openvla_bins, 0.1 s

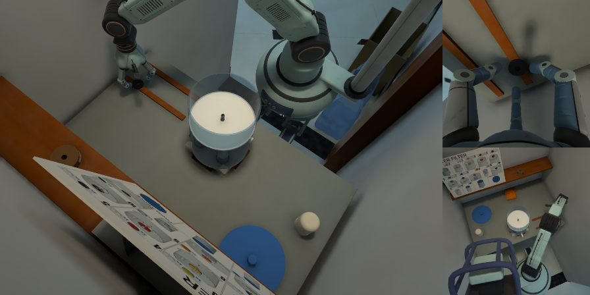R -288 -239 1049, -5 42 91, -99 -13 0, 55, tips 0 -36 146, 31 18 146, -31 17 146. Base. Camera 916, 6 -41 -91

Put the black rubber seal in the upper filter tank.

128 130 133 128 128 128 101 128 128 128 128 128 128 128 128 128 128 128 128
